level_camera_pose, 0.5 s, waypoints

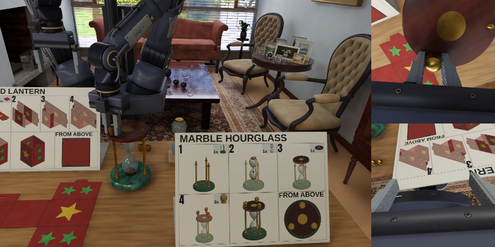R -412 267 878, 0 100 0, -100 0 2, 110. L -208 402 713, 0 100 0, 93 0 -35, 24. Base. Camera 615, 2 46 89, 100 -3 0
R397567470500600500400500502110 L448601428500600500593500465024 B500500500

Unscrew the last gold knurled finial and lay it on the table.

L448600428500600500597500523000
